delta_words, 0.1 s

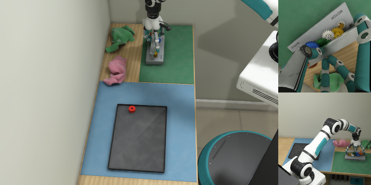R 38 1211 1348, 0 100 -1, -100 0 8, 14, tips 0 -15 147, 89 -29 145, 7 14 147, -7 13 147, -89 -29 145. Camera 1307, -2 78 63, 100 3 0

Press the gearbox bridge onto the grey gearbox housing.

R up 1 tipaway 0 close 14t500509494i506498497m498493496r503493496l494498497
